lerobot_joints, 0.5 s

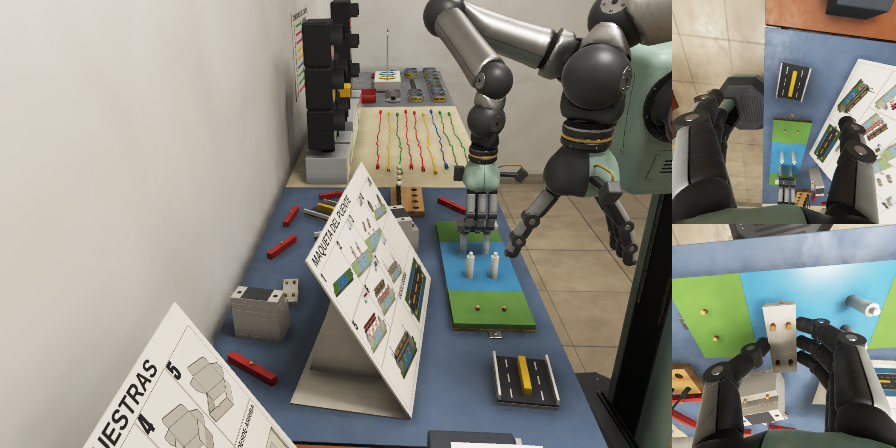R joints 112 16 -109 130 -67 7 118, 353 -44 96, 1 0 -100, 10 99 0, 27, tips 0 -24 145, 23 21 146, 0 21 146, -23 20 146. L joints 8 131 3 131 -69 37 -48, 349 400 265, 0 0 -100, 100 -8 0, 126, tips 0 76 145, 23 -74 147, 0 -74 147, -23 -74 147. Torso joints 631. Base. Camera 676 1082 636, -1 -90 -43, -100 2 -3
{"right_j1.pos": 111.7, "right_j2.pos": 16.4, "right_j3.pos": -109.4, "right_j4.pos": 130.2, "right_j5.pos": -67.1, "right_j6.pos": 7.1, "right_j7.pos": 117.8, "right_grip.pos": 22, "right_thumb_x.pos": 0.0, "right_thumb_y.pos": -24.4, "right_thumb_z.pos": 144.7, "right_index_x.pos": 23.0, "right_index_y.pos": 20.6, "right_index_z.pos": 146.5, "right_middle_x.pos": 0.0, "right_middle_y.pos": 20.5, "right_middle_z.pos": 146.2, "right_ring_x.pos": -23.0, "right_ring_y.pos": 20.3, "right_ring_z.pos": 146.5, "left_j1.pos": 7.7, "left_j2.pos": 130.6, "left_j3.pos": 3.4, "left_j4.pos": 131.4, "left_j5.pos": -68.5, "left_j6.pos": 36.8, "left_j7.pos": -47.7, "left_grip.pos": 100, "left_thumb_x.pos": 0.0, "left_thumb_y.pos": 75.7, "left_thumb_z.pos": 144.9, "left_index_x.pos": 23.0, "left_index_y.pos": -74.1, "left_index_z.pos": 146.5, "left_middle_x.pos": 0.0, "left_middle_y.pos": -74.1, "left_middle_z.pos": 146.5, "left_ring_x.pos": -23.0, "left_ring_y.pos": -74.1, "left_ring_z.pos": 146.5, "t1.pos": 630.6, "forward.pos": 0.0, "left.pos": 0.0, "turn_left.pos": 0.0}

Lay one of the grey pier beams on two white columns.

{"right_j1.pos": 110.9, "right_j2.pos": 16.8, "right_j3.pos": -109.9, "right_j4.pos": 130.4, "right_j5.pos": -66.6, "right_j6.pos": 5.6, "right_j7.pos": 117.5, "right_grip.pos": 10, "right_thumb_x.pos": 0.0, "right_thumb_y.pos": -11.2, "right_thumb_z.pos": 140.4, "right_index_x.pos": 23.0, "right_index_y.pos": 13.5, "right_index_z.pos": 144.5, "right_middle_x.pos": 0.0, "right_middle_y.pos": 14.5, "right_middle_z.pos": 144.2, "right_ring_x.pos": -23.0, "right_ring_y.pos": 12.7, "right_ring_z.pos": 144.4, "left_j1.pos": 7.7, "left_j2.pos": 130.6, "left_j3.pos": 3.4, "left_j4.pos": 131.4, "left_j5.pos": -68.5, "left_j6.pos": 36.8, "left_j7.pos": -47.7, "left_grip.pos": 100, "left_thumb_x.pos": 0.0, "left_thumb_y.pos": 75.7, "left_thumb_z.pos": 144.9, "left_index_x.pos": 23.0, "left_index_y.pos": -74.1, "left_index_z.pos": 146.5, "left_middle_x.pos": 0.0, "left_middle_y.pos": -74.1, "left_middle_z.pos": 146.5, "left_ring_x.pos": -23.0, "left_ring_y.pos": -74.1, "left_ring_z.pos": 146.5, "t1.pos": 630.6, "forward.pos": 0.1, "left.pos": 0.1, "turn_left.pos": 0.0}
